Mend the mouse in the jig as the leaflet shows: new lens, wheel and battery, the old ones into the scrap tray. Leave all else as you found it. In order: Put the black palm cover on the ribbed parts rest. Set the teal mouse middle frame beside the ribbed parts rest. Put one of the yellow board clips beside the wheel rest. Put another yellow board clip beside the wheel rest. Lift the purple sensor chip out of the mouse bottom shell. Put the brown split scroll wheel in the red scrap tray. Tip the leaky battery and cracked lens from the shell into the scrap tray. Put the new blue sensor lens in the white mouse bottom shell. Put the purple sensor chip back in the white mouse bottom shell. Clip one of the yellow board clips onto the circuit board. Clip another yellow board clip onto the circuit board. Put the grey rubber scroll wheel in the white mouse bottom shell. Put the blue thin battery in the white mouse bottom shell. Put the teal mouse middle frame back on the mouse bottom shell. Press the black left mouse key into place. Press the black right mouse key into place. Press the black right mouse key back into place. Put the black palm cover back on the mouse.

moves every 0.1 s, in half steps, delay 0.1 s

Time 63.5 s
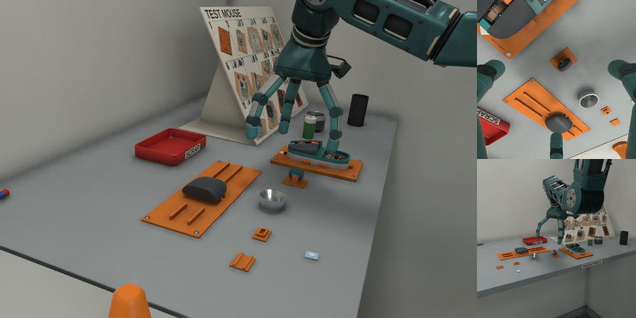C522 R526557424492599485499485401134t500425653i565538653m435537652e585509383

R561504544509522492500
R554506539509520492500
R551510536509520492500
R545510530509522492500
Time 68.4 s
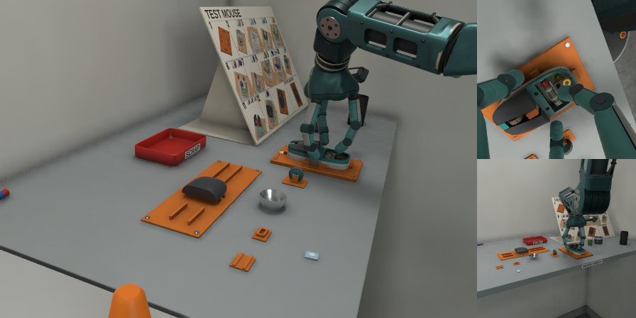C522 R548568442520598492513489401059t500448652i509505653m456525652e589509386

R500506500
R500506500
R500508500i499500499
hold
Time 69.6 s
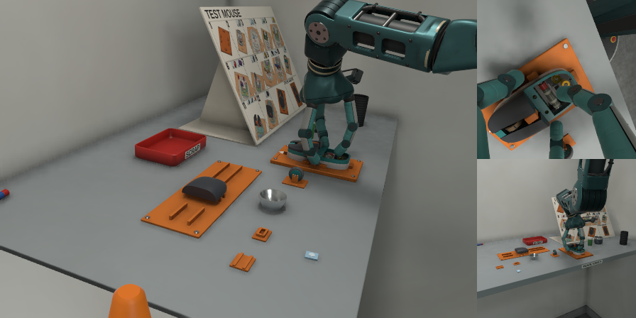C522 R548569442527596489512486402058t500448652i508505653m456525652e585508388

hold
hold
Rt500510500m511493500
hold
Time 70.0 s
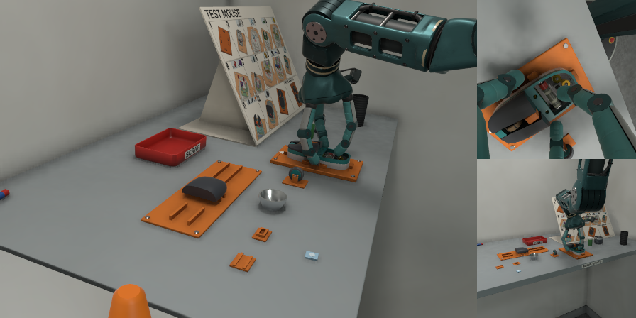C522 R548569442528595489511485402057t500448652i508505653m457525652e585508389

Rm511494500
Ri499499500m507496500
Rm511494499
hold
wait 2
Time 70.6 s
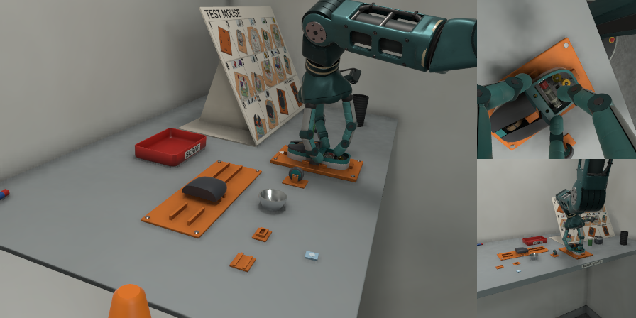C522 R548569442528595489512485402044t500457653i508505653m466520653e585508389

Rm509495499
hold
Rt500502499i499499500
hold
Rt500493500i499500500m494503500
Rt500487500m490506500
Rt500485500m488507499
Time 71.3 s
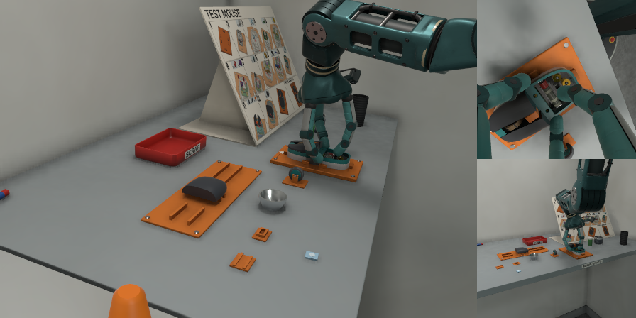C522 R548569442527596489512485402048t500454652i508505653m464521654e585508389

Rt500497500m493504499
Rt500504500m501499500
Rt500507500m505497500
hold
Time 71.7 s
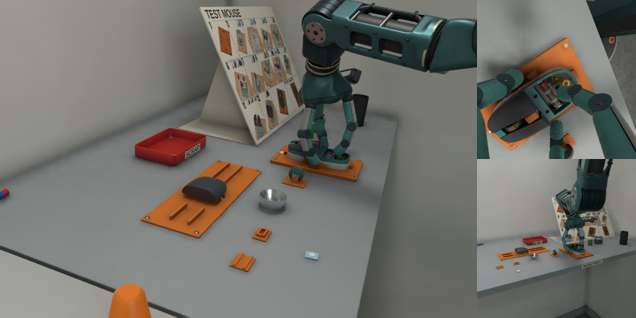C522 R548569442528595489511485402057t500448652i508505653m457525653e585508389

Rm503498500
hold
hold
R500512500495500496500
R499510502490500492500
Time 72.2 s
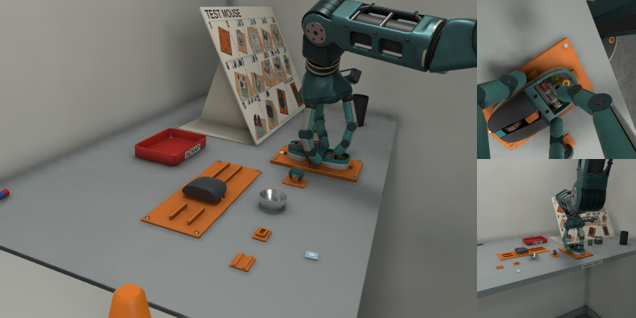C522 R548569442528595489511485402052t500451652i508505653m461522653e585508389

hold
hold
hold
Rt500501500m500500499
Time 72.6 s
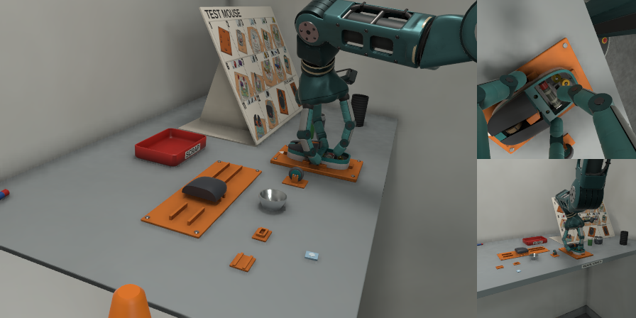C522 R548569442531594485511481402053t500451652i508505653m461522653e582507391

Rt500511500m509495499
hold
Rt500508500
Rt500505500m508495499
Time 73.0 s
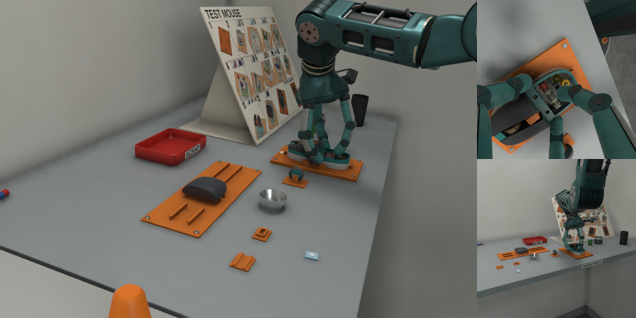C522 R548569442531594485511481402044t500458653i508505653m465520653e582507391

Rt500508500m512493498
Rt500510499m514492497
R503510499498500499500t500512498m515491496
Rt500514496
Rt500516495
hold
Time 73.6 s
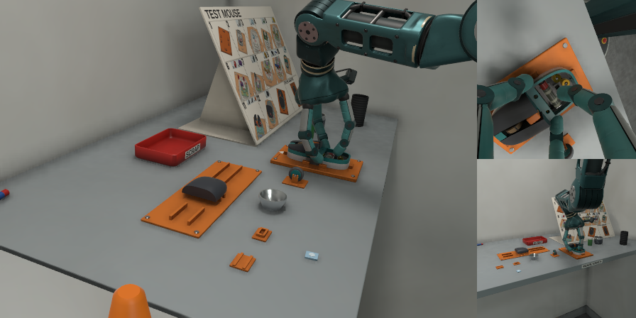C522 R548569442532594485511480403043t500459653i508505653m466520653e582507391

hold
R503508499501500504500
R503508499502500507500
R503508497504500508500
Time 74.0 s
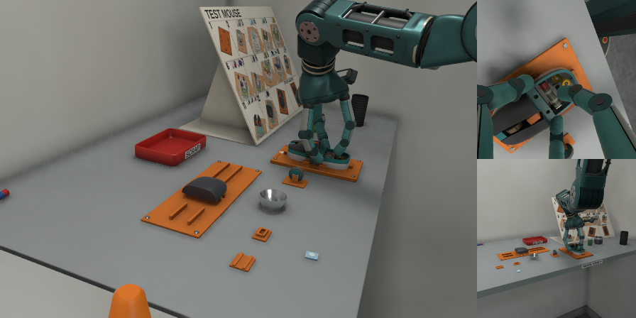C522 R548569442530594485511481402043t500460653i508505653m466520654e582507391

R503508499504500508500
R503508499503500509500t500502500m507496498
R503508499501500509500t500503499m508495497
hold
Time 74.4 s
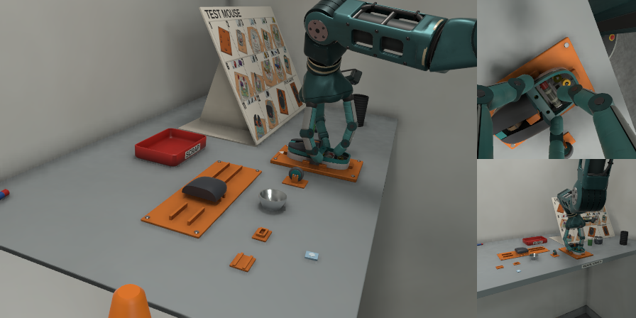C522 R548569442525596487512484402044t500459653i508505653m466520654e585508389

R502508501501500503500t500508499
Rt500511498
Rt500513498
hold
